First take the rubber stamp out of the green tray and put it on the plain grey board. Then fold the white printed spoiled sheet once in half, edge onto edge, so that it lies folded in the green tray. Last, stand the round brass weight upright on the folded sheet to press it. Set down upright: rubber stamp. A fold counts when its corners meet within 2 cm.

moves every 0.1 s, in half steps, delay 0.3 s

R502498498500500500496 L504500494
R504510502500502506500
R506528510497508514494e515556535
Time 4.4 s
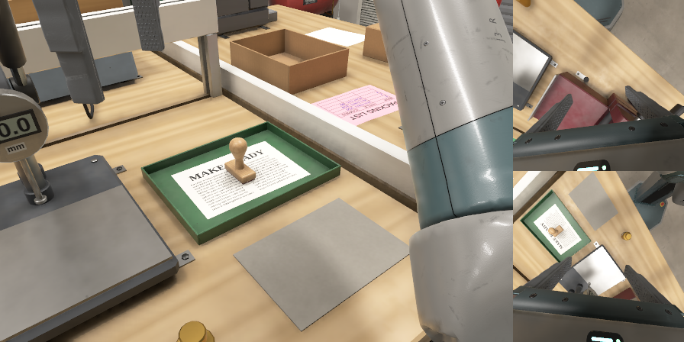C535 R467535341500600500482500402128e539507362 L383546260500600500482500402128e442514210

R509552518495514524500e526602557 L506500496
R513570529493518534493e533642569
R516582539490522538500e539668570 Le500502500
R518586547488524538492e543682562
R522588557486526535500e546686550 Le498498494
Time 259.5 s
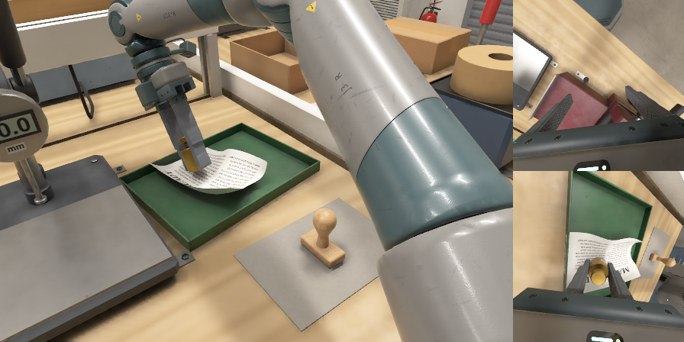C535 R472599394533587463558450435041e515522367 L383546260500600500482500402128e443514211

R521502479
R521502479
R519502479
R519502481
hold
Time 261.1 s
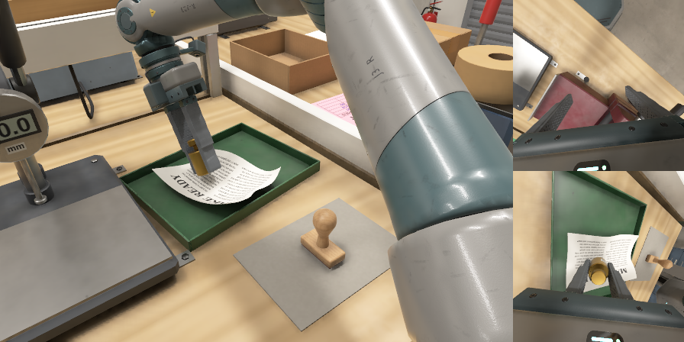C535 R476598390532588466560453435041e525519367 L383546261500600499482500402128e443514211

R489478512513464525500
R489480512513460525500
R487480511515460527500
R487482513513460527500
R485484513513460527500
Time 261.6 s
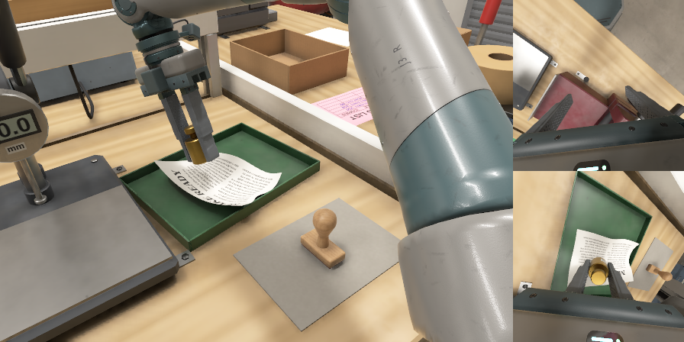C535 R475593392526594477576466444041e531516367 L383546261500600500482500402128e443515211

R485484513513460527500
R483484513515458527500
R483484513513458527500
R483488513511458522500
R483488513509456518500
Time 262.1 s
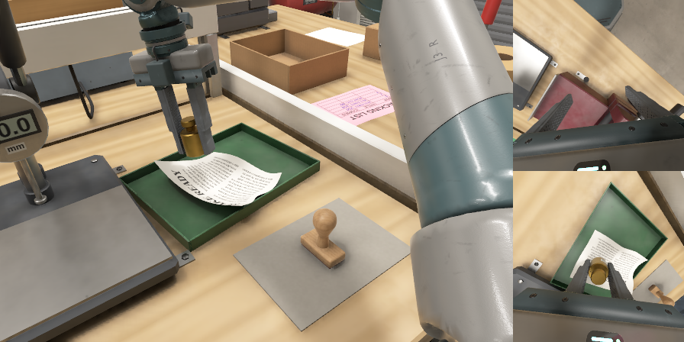C535 R471590395511599492594487468041e543517368 L383546261500600500482500402128e443515211

R485492511505454512500
R485492511504452508500
R490494510502452504500
R490496510502450502500
R490496508500450500500
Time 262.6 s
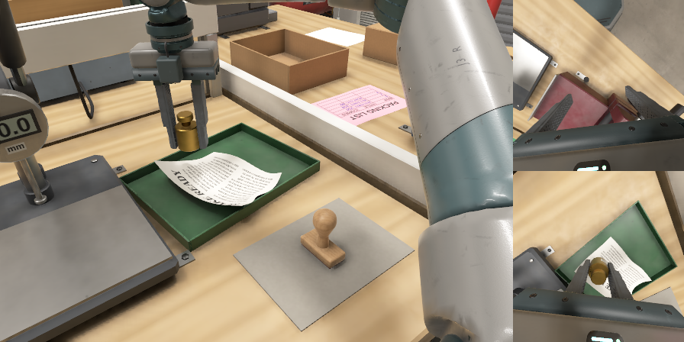C535 R468590398501600499600499494041e548520369 L383546261500600500482500402128e443515211

R490496510500450500500
R490498510500450500500
R490498510502450502500
R490500510502450502500
R490498510502450502500
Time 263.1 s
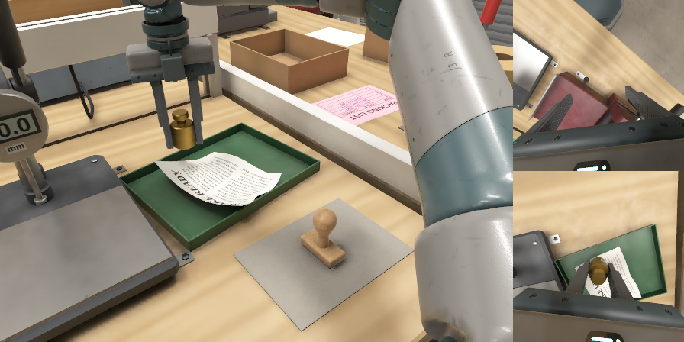C535 R466590400500600499596500527041e546523370 L383546261500600500482500402128e443515211

R490500508500450500500
R490500508500452500500
R494498504500464500500
hold
hold
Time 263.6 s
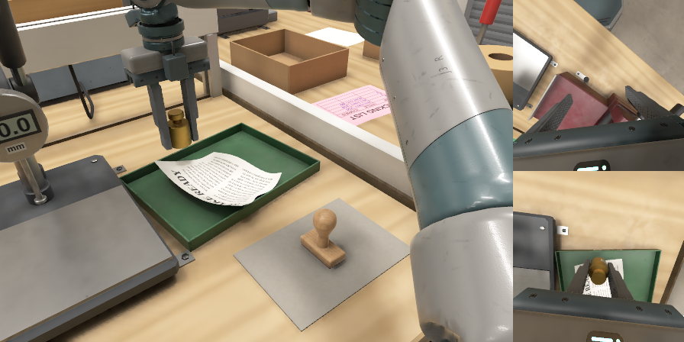C535 R463591402500600500582500557041e544525371 L383546261500600500482500402128e443515211

hold
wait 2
R502506496
R504516496e496518508
R504528494 Le498498496
R504532494
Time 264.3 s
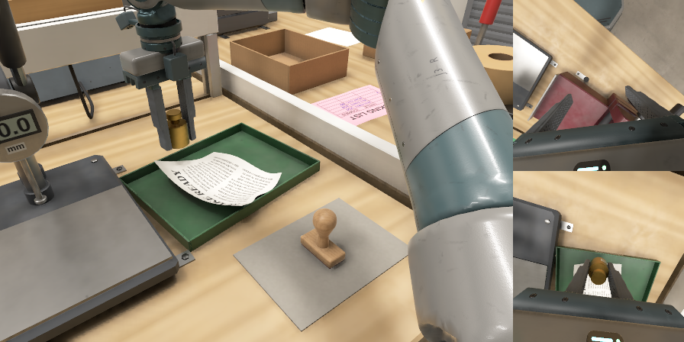C535 R462591403500600500574500567041e542525372 L383546261500600500482500402128e443515211

R502530494
R502526494
R502522496
R504520496
R504518498
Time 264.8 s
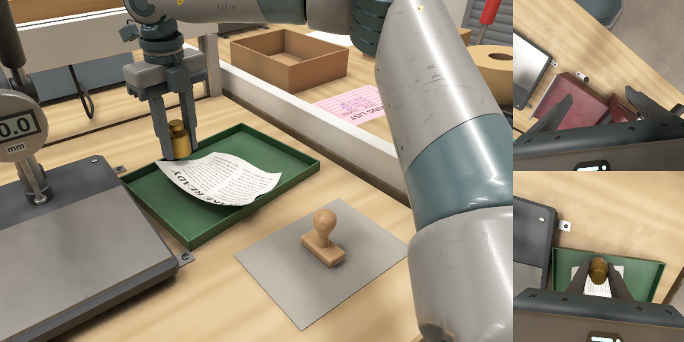C535 R462598403500600500574500567041e543529373 L383546261500600500482500402128e442514210

R502514496
R502508496
R502502496
hold
hold
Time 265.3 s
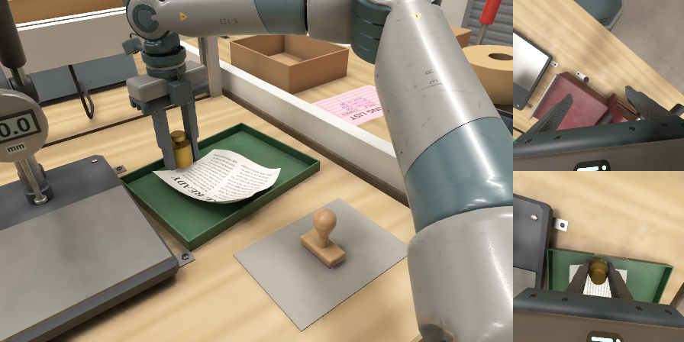C535 R463602403500600500574500567041e543532374 L383546261500600500482500402128e442514210

hold
R502496498500500500515
hold
hold
hold
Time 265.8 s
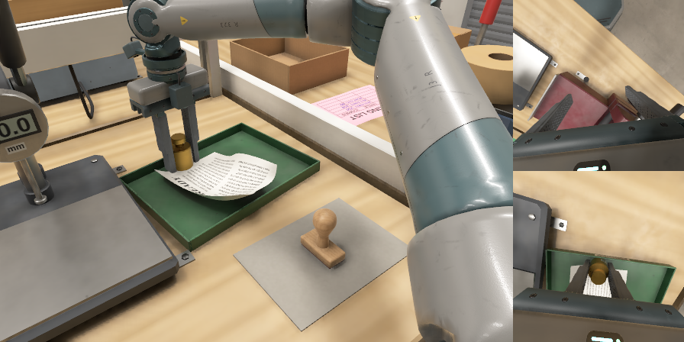C535 R463603403500600500574500567041e544532374 L383546261500600500482500402128e442514210

hold
hold
hold
hold
R502486496
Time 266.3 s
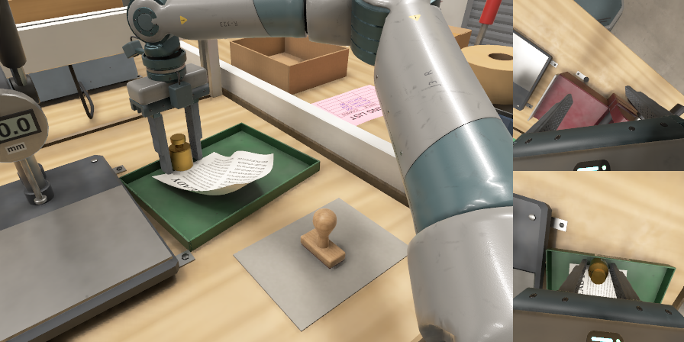C535 R462603403500600500574500567056e543532374 L383546261500600500482500402128e442514210

R502472496
R502458496
R502448496500500500503
R502430498
R504412496
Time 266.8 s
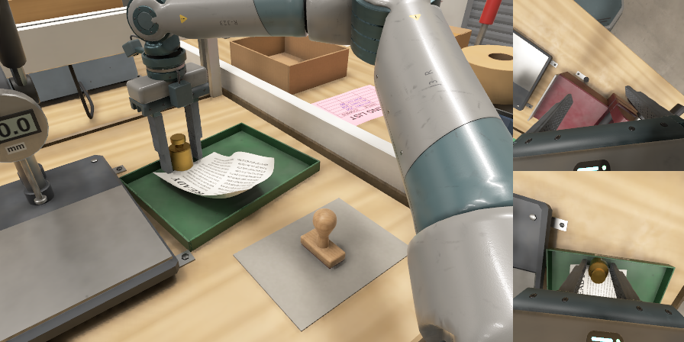C535 R463601402500600500574500567056e543530374 L383546261500600500482500402128e442514210

R515400485
R529400471500498500503
R552420450500496500500e548490492
R571446435500494500500e572516499 Le500506502
R583466426500494500500e586526500
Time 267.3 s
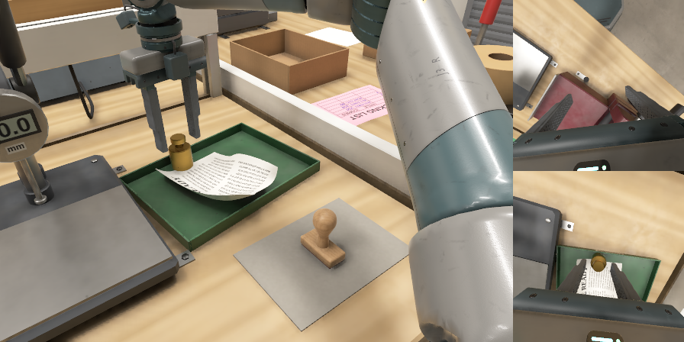C535 R463589402500600499575500567059e543525371 L383546261500600500482500402128e442514210

R588478420500494498503e591510490 Le498500498
R590480416500494498500e591500482
R592486414500494498500
R594496414500492498500
R594510416498492498500
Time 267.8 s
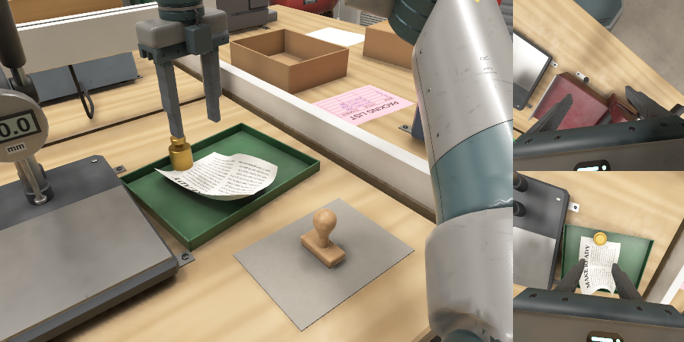C535 R475578391499600500572501569065e557525370 L383546261500600500482500402128e443515211

R591528422498490498500
R585540428498488498500
R573544437498490498500
R558540448498490498500
R540526466
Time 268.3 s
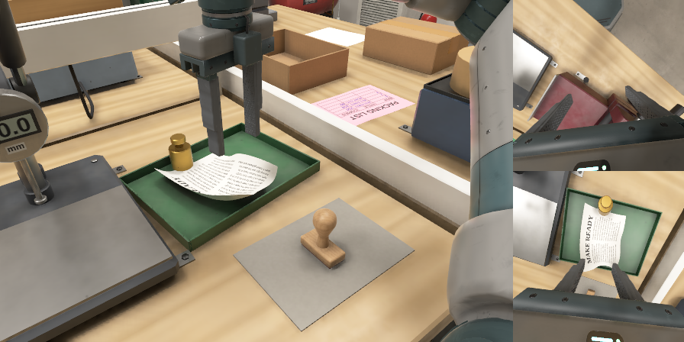C535 R494578374499600501568500573065e579526364 L383546260500600500482500402128e442515211

hold
hold
R504500496
hold
hold
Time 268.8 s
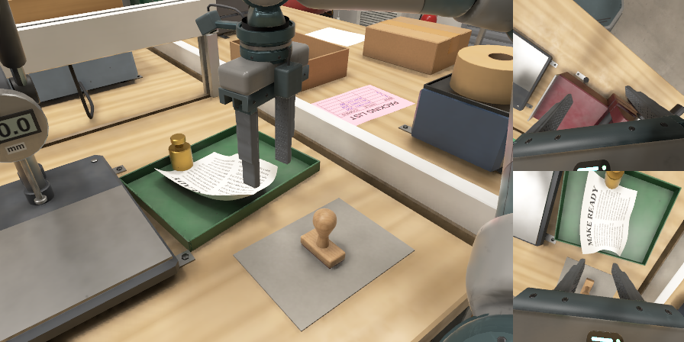C535 R503585367500600500564500577065e587527361 L383546260500600500482500402128e442515211

R506506498490498490494
R510514498483496477486
R514524499475492469500e435496529
R516526499472492463493e425484527
R518526499470492463500e423472519
R518522499471492465500e421470517 Le498498496
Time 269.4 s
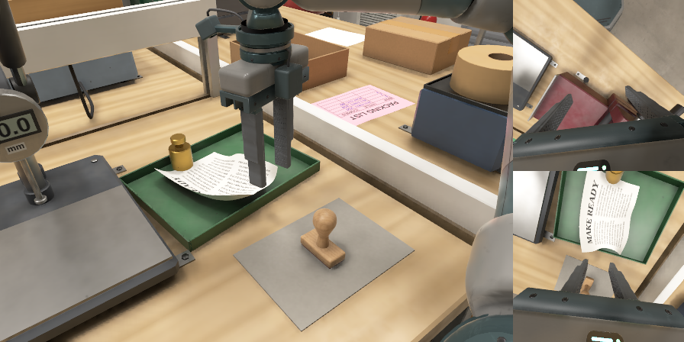C535 R504586367504600496564500577051e585527362 L384546260500600500482500402128e442515211

R514516499479494475500e441478511
hold
hold
hold
hold
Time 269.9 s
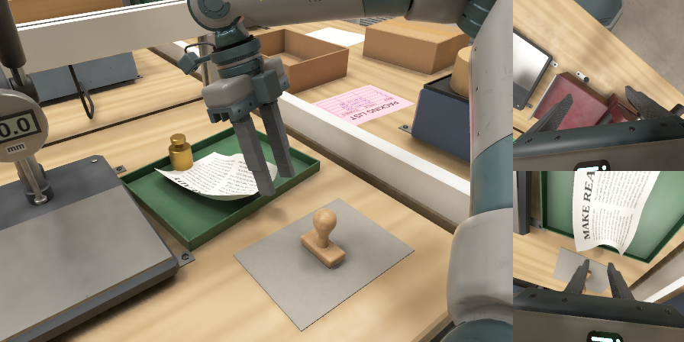C535 R506591367528594479560501580044e571523365 L383546261500600500482500402128e442515211

hold
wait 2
R502506500508498510504
R500516504515496521509
R500522506523496531500
R500524508525496535503
